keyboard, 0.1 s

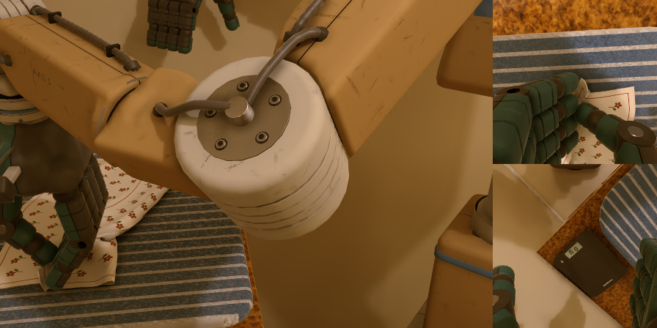R -94 249 1072, 0 100 0, -62 0 -78, 156, tips 0 -96 181, 43 93 184, 14 93 184, -14 93 184, -43 93 184. L -238 392 531, 1 100 0, -100 1 -7, 0, tips 0 13 179, 43 -6 183, 14 -6 183, -14 -6 183, -43 -6 183. Camera 515, -1 46 89, 100 1 0

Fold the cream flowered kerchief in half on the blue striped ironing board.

-
